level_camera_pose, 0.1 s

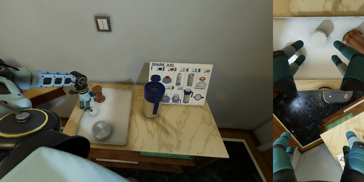R 427 318 11, 0 100 0, -83 0 56, 112, tips 19 -66 131, 19 66 131, -19 66 131, -19 -66 131. L -297 629 448, 1 100 -1, 9 1 100, 62, tips 19 39 131, 19 -39 131, -19 -39 131, -19 39 131. Base. Head 34 48. Camera 737, 0 74 67, 100 0 0
R607579253500600500417500556112t500500500i500500500m500500500r500500500 L426657362501600499509501600062t500500500i500500500m500500500r500500500 B500500500 E500500

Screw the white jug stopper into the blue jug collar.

L426665362500600500508500600062
